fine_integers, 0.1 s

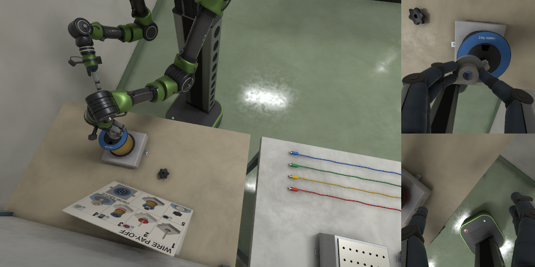R 474 -236 1065, 34 -6 -94, -45 -88 -11, 126, tips 0 -75 146, 12 74 147, -12 74 147. L 638 56 1116, -1 0 -100, 33 -94 0, 34, tips 0 25 145, 12 -26 147, -12 -26 147. Base. Camera 719 539 1836, -33 -21 -92, -52 85 -1
47365,-23616,106517,-29747,7497,-5408,12610,0,-7492,14556,1152,7368,14672,-1152,7367,14672,63812,5562,111616,-30948,-5265,88,3388,0,2515,14471,1151,-2575,14663,-1151,-2592,14679,0,0,0

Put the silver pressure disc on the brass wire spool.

47349,-23623,106522,-29742,7491,-5418,12610,0,-7483,14560,1151,7360,14675,-1151,7360,14675,64706,2493,112036,-31015,-5281,33,1874,0,1193,14054,1151,-1499,14350,-1152,-1369,14357,-15,-2,-2
